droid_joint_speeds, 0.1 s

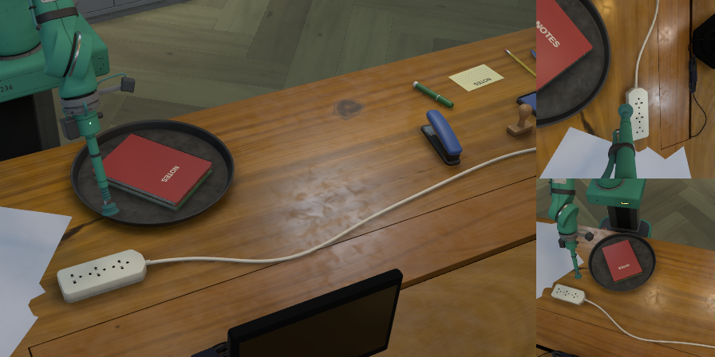R joints 1 14 27 99 -1 22 78, 656 1 99, 36 2 -93, 93 3 37, 40. Torso joints 530. Camera 1750 -347 1148, -64 41 -65, 51 86 4

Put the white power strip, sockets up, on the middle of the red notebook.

[0.20, 0.37, -0.08, -0.39, -0.01, 0.08, -0.62, 0.00, 0.000]
